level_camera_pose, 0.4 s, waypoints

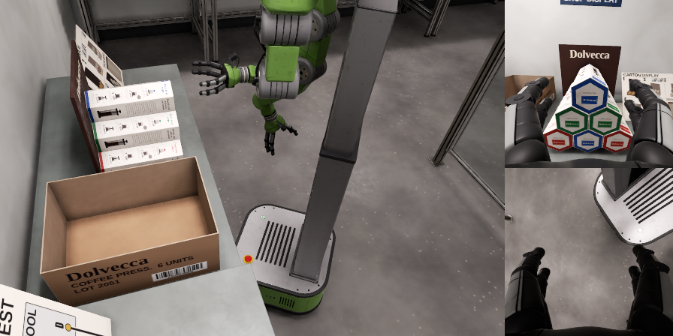R 191 1191 1339, 40 92 -2, -73 31 -61, 126, tips 18 -74 147, 18 74 147, -18 74 147, -18 -74 147. L -157 782 1209, -95 -6 -30, -30 -1 96, 120, tips 18 69 147, 18 -68 147, -18 -68 147, -18 68 147. Base. Camera 1821, 3 72 70, 100 -5 0
R548798585540592498427531439126t500500500i500500500m500500500r500500500 L461696552405494470470499596120t500500500i500500500m500500500r500500500 B500500500

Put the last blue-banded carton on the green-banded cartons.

done
